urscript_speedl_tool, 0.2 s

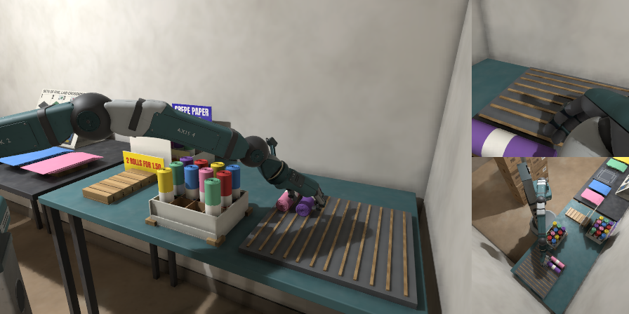R 194 385 754, 22 81 54, 88 6 -46, 46, tips 15 16 125, 21 77 126, 4 77 126. Base. Camera 432, 0 32 95, 100 0 0

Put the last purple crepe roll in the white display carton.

speedl(in_tool([-0.014, 0.002, 0.021, 0.00, 0.00, 0.00]), a=5)
rq_move(133)
set_thumb([0.000, 0.000, 0.000])
set_index([0.000, 0.000, 0.000])
set_middle([0.000, 0.000, 0.000])
set_base([0.000, 0.000, 0.00])
